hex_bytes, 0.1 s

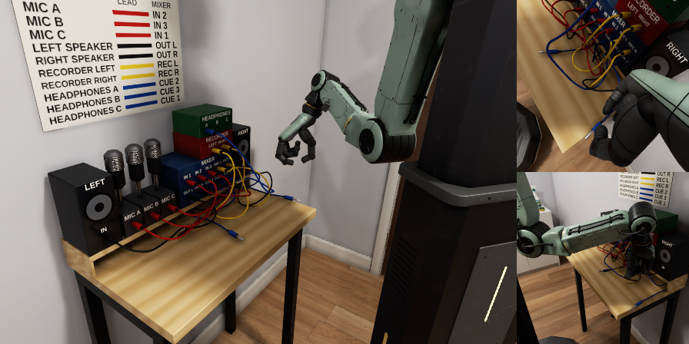R 137 392 995, 22 96 -14, -96 24 11, 11, tips 22 35 129, 23 78 130, 8 52 89, -13 49 79. Base. Camera 539, 1 39 92, 100 -2 0

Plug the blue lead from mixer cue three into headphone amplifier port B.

7D581B89E7C2784658E60800800800800800800800800800800800800800800800
